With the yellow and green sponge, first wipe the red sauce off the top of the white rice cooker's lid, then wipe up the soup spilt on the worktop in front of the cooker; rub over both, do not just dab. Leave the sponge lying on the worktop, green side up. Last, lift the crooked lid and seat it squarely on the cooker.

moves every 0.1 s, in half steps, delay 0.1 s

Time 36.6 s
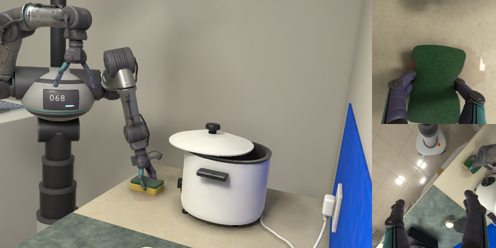C513 R427536500501600500592500539083t500450596i508549597m492549597e376499523 L478614526532594486461500408041t500529596i508478597m492477597e450521533

L485502465
L487502464
L487500464
L487500464
L489500466
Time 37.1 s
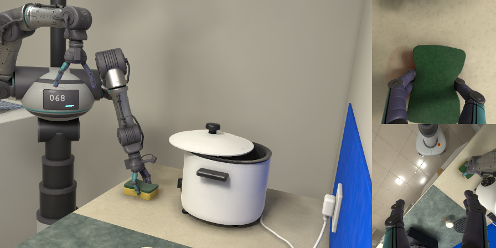C513 R427536500501600500592500539083t500450596i508549597m492549597e376499523 L474614516532594487462500408041t500529596i508478597m492477597e444522531

L490502468
L490502470
L493500471
L495500474
L496502476
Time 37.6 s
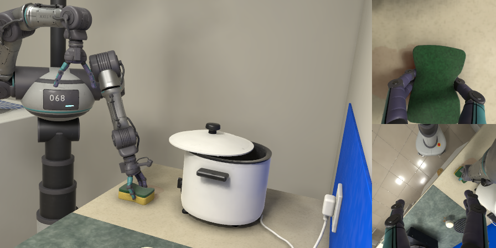C513 R427536500501600500592500539083t500450596i508549597m492549597e376499523 L472614508532594486461500408041t500529596i508478597m492477597e440524530

L497502480
L500500485
L503500495
L508500506
L510500514
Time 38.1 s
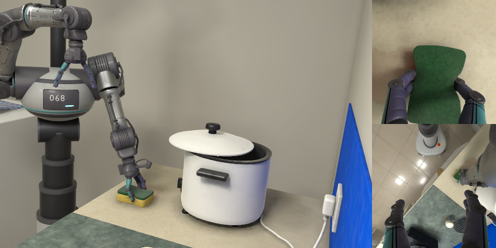C513 R427536500501600500592500539083t500450596i508549597m492549597e376499523 L472614505532594486461500408041t500529596i508478597m492477597e439526529

L513502517
L514502521
L515502525
L515502527
L516500529
